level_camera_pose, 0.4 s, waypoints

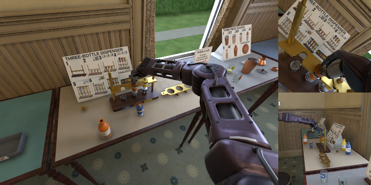R -27 459 579, -7 100 6, -41 -8 91, 5, tips 13 34 104, 18 55 107, 3 49 105, -8 34 56, -18 33 50. Base. Head -23 43. Camera 616, 0 68 73, 100 0 0
R493615395493600506459492591005t500500500i500500500m500500500r500500500l500500500 B500500500 E500500

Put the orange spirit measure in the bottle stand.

R492615397493600506459491591000t500510496i499494499m500495498r500500499l501500500
